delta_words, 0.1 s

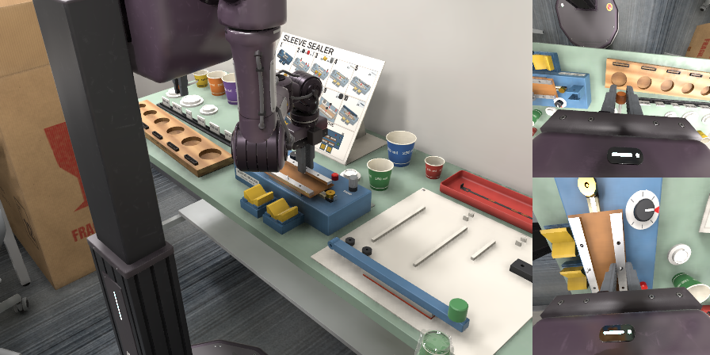R 59 691 1178, 0 100 -1, 77 1 64, 16. L -256 541 1349, 0 100 -1, -64 0 77, 17. Base. Camera 779, -3 52 85, 100 6 0

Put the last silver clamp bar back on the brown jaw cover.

R left 1 down 3 near 1 tipaway 0 close 16 L right 0 close 17 B500500500
